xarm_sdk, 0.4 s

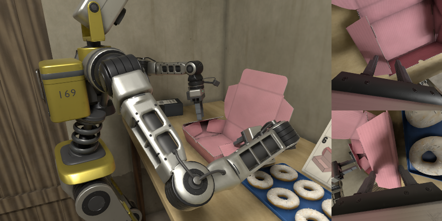R 412 -275 80, 14 76 -64, -11 -63 -77, 65. L 456 12 119, 2 -18 -98, -70 -70 12, 47. Base. Camera -119 -773 477, 43 84 -32, 88 -47 -5
right.set_servo_cartesian([412.0, -275.4, 80.5, -129.9, -0.1, -10.1])
right.set_gripper_position(499)
left.set_servo_cartesian([455.9, 12.3, 119.4, 173.1, -8.2, -44.2])
left.set_gripper_position(365)
base.move(0.0, 0.0, 0.0)

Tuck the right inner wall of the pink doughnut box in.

right.set_servo_cartesian([411.9, -275.3, 80.0, -129.9, -0.1, -10.1])
left.set_servo_cartesian([429.4, -11.1, 119.6, 180.7, -9.2, -60.7])
left.set_gripper_position(327)
base.move(0.1, 0.0, 0.0)
